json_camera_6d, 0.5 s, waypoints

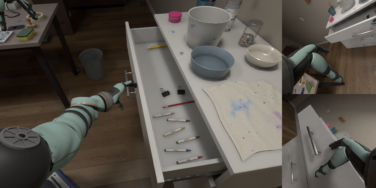R -53 9 634, 43 31 85, 45 -89 9, 81, tips 13 -10 103, 18 89 104, 3 88 106. L -390 -232 524, 1 67 74, -59 60 -54, 81, tips 13 10 103, 18 -89 104, 3 -89 105. Camera 557, -1 -67 -74
{"right": {"position": [-0.053, 0.009, 0.634], "rotation": [-0.784, -0.339, 0.520, 0.447, -0.890, 0.094], "gripper": 0.081, "thumb": [0.013, -0.010, 0.103], "index": [0.018, 0.089, 0.104], "middle": [0.003, 0.088, 0.106]}, "left": {"position": [-0.390, -0.232, 0.524], "rotation": [0.807, 0.434, -0.401, -0.591, 0.600, -0.539], "gripper": 0.081, "thumb": [0.013, 0.010, 0.103], "index": [0.018, -0.089, 0.104], "middle": [0.003, -0.089, 0.105]}}

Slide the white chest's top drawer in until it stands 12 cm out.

{"right": {"position": [-0.001, 0.003, 0.638], "rotation": [-0.780, -0.344, 0.523, 0.452, -0.887, 0.092], "gripper": 0.081, "thumb": [0.013, -0.010, 0.103], "index": [0.018, 0.089, 0.104], "middle": [0.001, 0.095, 0.105]}, "left": {"position": [-0.390, -0.232, 0.524], "rotation": [0.807, 0.435, -0.400, -0.591, 0.600, -0.540], "gripper": 0.081, "thumb": [0.013, 0.010, 0.103], "index": [0.018, -0.089, 0.104], "middle": [0.003, -0.089, 0.105]}}
